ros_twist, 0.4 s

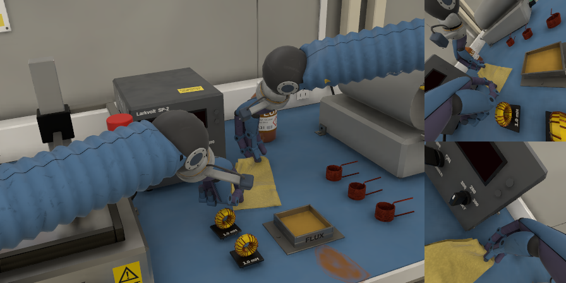R 899 -63 33, 2 -8 -100, 98 20 0, 0, tips 15 34 144, 25 45 142, 7 44 143, -10 42 137. L 737 81 9, 4 -4 -100, -77 64 -5, 0, tips 35 -90 107, 29 -118 142, 6 -31 68, -9 -29 62. Camera 144 291 463, 86 -29 -43, -35 -94 -5

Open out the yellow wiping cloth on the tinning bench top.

right_twist: {linear: {x: -0.006, y: -0.013, z: 0.015}, angular: {x: 0.15, y: 0.03, z: 0.08}}
right_gripper: {position: 0.000}
right_thumb: {thumb_x: -0.001, thumb_y: -0.025, thumb_z: 0.005}
right_index: {index_x: 0.002, index_y: 0.010, index_z: 0.006}
right_middle: {middle_x: 0.000, middle_y: 0.007, middle_z: 0.004}
right_ring: {ring_x: 0.000, ring_y: 0.000, ring_z: 0.000}
left_twist: {linear: {x: 0.000, y: -0.002, z: 0.000}, angular: {x: 0.00, y: 0.00, z: 0.00}}
left_gripper: {position: 0.000}
left_thumb: {thumb_x: 0.000, thumb_y: 0.000, thumb_z: 0.000}
left_index: {index_x: 0.000, index_y: 0.000, index_z: 0.000}
left_middle: {middle_x: 0.000, middle_y: 0.000, middle_z: 0.000}
left_ring: {ring_x: 0.000, ring_y: 0.000, ring_z: 0.000}
